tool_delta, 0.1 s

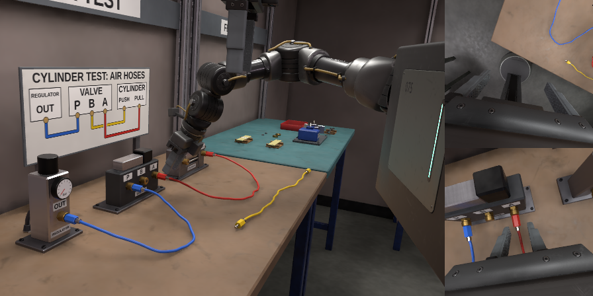R -127 312 1065, -43 88 19, 40 0 92, 34. L 25 6 550, 0 100 0, 16 0 99, 110. Camera 403, 1 23 97, 100 -6 0

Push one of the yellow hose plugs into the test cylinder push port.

R488529478500500500500 L499500500500500500500
